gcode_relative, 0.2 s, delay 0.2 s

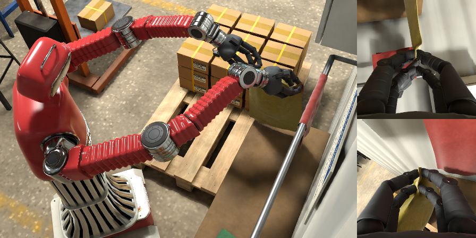R 882 -232 312, 84 -1 -54, -25 -89 -39, 0, tips 17 0 145, 18 12 148, -18 8 148, -18 -6 147. L 777 -128 344, 65 -52 -55, 69 70 17, 0, tips 18 4 148, 18 -7 147, -18 -5 147, -18 4 147. Camera 327 -979 1352, 11 58 -81, 96 -28 -8

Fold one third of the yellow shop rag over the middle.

T1 G91 G1 X-19.5 Y-23.0 Z-14.4 A-0.9 B2.6 C-2.2 S0.0
T2 G91 G1 X-19.1 Y-22.1 Z-14.6 A-3.7 B4.2 C0.1 S0.0
